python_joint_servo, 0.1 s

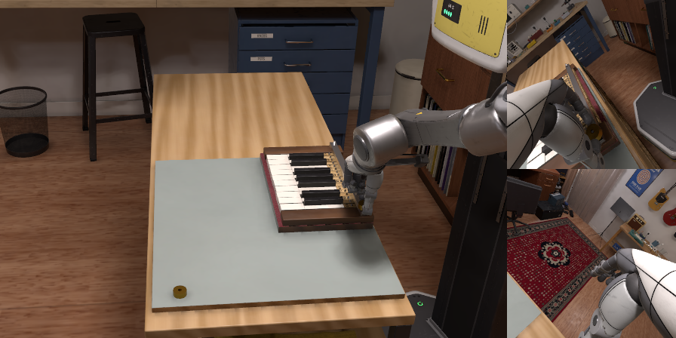R joints 77 74 -28 94 -102 101 -147, 595 -319 592, 0 0 -100, 100 0 0, 104, tips 9 -10 133, 25 112 135, 7 113 135, -11 113 131. L joints 64 56 -104 129 69 -29 -23, 385 100 63, -1 2 -100, 31 95 2, 14, tips 16 -29 122, 18 -72 123, 7 -47 79, -11 -44 71. Torso joints 885. Camera 1038 1060 810, -33 -79 -51, -93 37 3
right.servo_j([1.347, 1.296, -0.493, 1.647, -1.774, 1.762, -2.563])
right.gripper.move(0.104)
right.move_thumb(0.009, -0.010, 0.133)
right.move_index(0.025, 0.112, 0.135)
right.move_middle(0.007, 0.113, 0.135)
right.move_ring(-0.011, 0.113, 0.131)
left.servo_j([1.124, 0.969, -1.816, 2.243, 1.198, -0.504, -0.402])
left.gripper.move(0.014)
left.move_thumb(0.016, -0.029, 0.122)
left.move_index(0.018, -0.072, 0.123)
left.move_middle(0.007, -0.047, 0.079)
left.move_ring(-0.011, -0.044, 0.071)
torso.move(0.885)

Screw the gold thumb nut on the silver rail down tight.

right.servo_j([1.346, 1.297, -0.493, 1.648, -1.774, 1.762, -2.563])
left.servo_j([0.788, 1.024, -1.578, 2.307, 0.675, -0.635, 0.165])
left.gripper.move(0.010)
left.move_thumb(0.017, -0.033, 0.122)
left.move_index(0.018, -0.069, 0.124)
left.move_middle(0.006, -0.047, 0.080)
left.move_ring(-0.011, -0.043, 0.071)
